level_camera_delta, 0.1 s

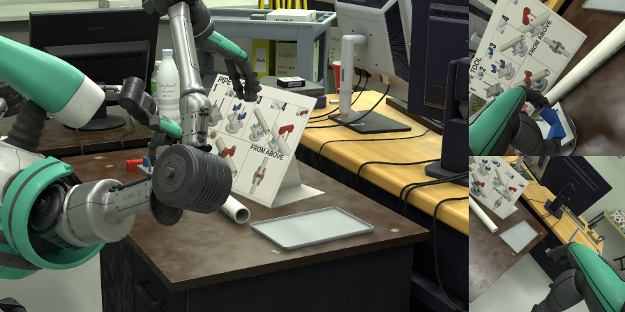R -27 314 1404, 0 100 0, 77 0 64, 96, tips 15 -12 123, 21 106 124, 4 106 125, -13 107 122, -28 104 102. L -173 591 1912, -14 96 24, -87 0 -50, 51, tips 15 -14 124, 24 -80 125, 7 -80 125, -10 -40 61, -21 -40 55. Base. Camera 700, 0 29 96, 100 0 0

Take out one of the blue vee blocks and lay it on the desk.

R500500500 L489501451500487500485t501478496i499512498m500512497r500500498l500500498 B500500500
